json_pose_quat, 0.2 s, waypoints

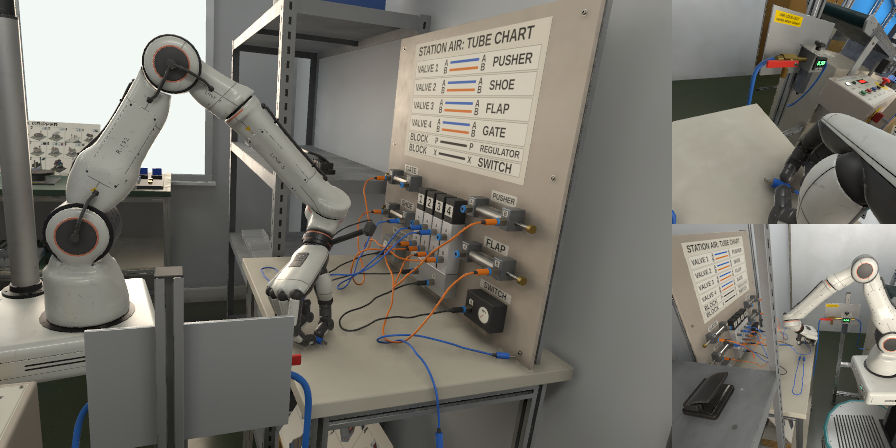R 450 -245 860, 12 -26 -96, -91 -42 -1, 0, tips 25 52 154, 26 78 156, 9 61 92, -14 58 83, -31 59 75. Base. Camera 74 -988 1311, 46 85 -24, 88 -46 8
{"arm": {"position": [0.450, -0.245, 0.860], "rotation": [0.076, 0.833, -0.534, 0.124], "gripper": 0.000, "thumb": [0.025, 0.052, 0.154], "index": [0.026, 0.078, 0.156], "middle": [0.009, 0.061, 0.092], "ring": [-0.014, 0.058, 0.083], "little": [-0.031, 0.059, 0.075]}, "base": [0.000, 0.000, 0.000]}

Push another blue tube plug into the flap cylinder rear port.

{"arm": {"position": [0.456, -0.245, 0.875], "rotation": [0.071, 0.835, -0.531, 0.124], "gripper": 0.001, "thumb": [0.026, 0.058, 0.151], "index": [0.027, 0.073, 0.153], "middle": [0.009, 0.062, 0.090], "ring": [-0.015, 0.059, 0.080], "little": [-0.031, 0.060, 0.072]}}
